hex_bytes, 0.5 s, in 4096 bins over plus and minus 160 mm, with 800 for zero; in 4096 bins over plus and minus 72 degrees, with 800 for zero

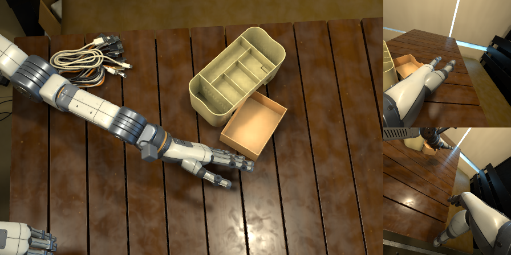R -303 1135 151, 0 100 0, 100 0 -5, 96, tips 15 -12 123, 21 106 124, 4 106 125, -13 107 122, -28 104 102. L 59 1172 256, 29 65 -70, -93 3 -36, 49, tips 69 -87 87, 34 -146 93, 6 -156 99, -23 -147 95, -49 -123 83. Camera 1266, 2 95 32, 100 -2 0

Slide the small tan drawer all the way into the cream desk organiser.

80080080080080080000080080080080080080080080080080080080080080080090C696705857AA054E7D8800800800800800800800800800800800800800800800
